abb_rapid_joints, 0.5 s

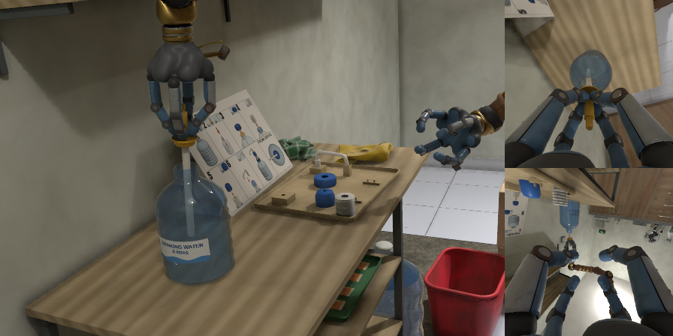R joints -31 -22 24 65 115 -80 172, 323 -59 165, 28 96 3, -76 20 62, 60, tips 0 -40 179, 40 0 179, 0 39 179, -40 0 179. L joints 74 61 -97 90 58 -79 48, 652 500 331, 9 1 -100, -88 -47 -9, 9, tips 0 14 178, 14 0 178, 1 -14 178, -15 -1 178. Torso joints 727. Camera -125 1329 615, 56 -76 -32, -82 -56 -10
T_ROB_R: MoveAbsJ [-30.7,-21.8,23.7,65.0,114.9,-79.8,172.5], vmax, fine, tool0;
T_ROB_R: g_MoveTo 59.6;
T_ROB_R: Set_thumb [0.0,-39.8,178.9];
T_ROB_R: Set_index [39.6,0.0,178.6];
T_ROB_R: Set_middle [0.1,39.4,179.1];
T_ROB_R: Set_ring [-39.8,-0.3,179.0];
T_ROB_L: MoveAbsJ [74.0,60.6,-97.4,90.3,58.0,-78.6,48.4], vmax, fine, tool0;
T_ROB_L: g_MoveTo 8.7;
T_ROB_L: Set_thumb [0.0,14.3,178.0];
T_ROB_L: Set_index [13.8,0.3,177.9];
T_ROB_L: Set_middle [0.6,-14.0,178.2];
T_ROB_L: Set_ring [-14.6,-0.5,178.3];
Set_torso [726.9];

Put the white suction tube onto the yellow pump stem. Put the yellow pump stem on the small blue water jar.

T_ROB_R: MoveAbsJ [-30.7,-21.8,23.7,65.0,114.9,-79.9,172.4], vmax, fine, tool0;
T_ROB_R: Set_index [40.0,0.5,178.7];
T_ROB_R: Set_middle [0.2,39.0,179.0];
T_ROB_R: Set_ring [-39.9,-0.2,178.7];
T_ROB_L: MoveAbsJ [69.5,59.9,-97.9,82.3,59.7,-77.5,45.9], vmax, fine, tool0;
T_ROB_L: g_MoveTo 0.0;
T_ROB_L: Set_thumb [0.0,-10.3,161.3];
T_ROB_L: Set_index [-20.1,0.2,152.1];
T_ROB_L: Set_middle [-0.6,21.0,152.2];
T_ROB_L: Set_ring [21.1,0.8,151.5];
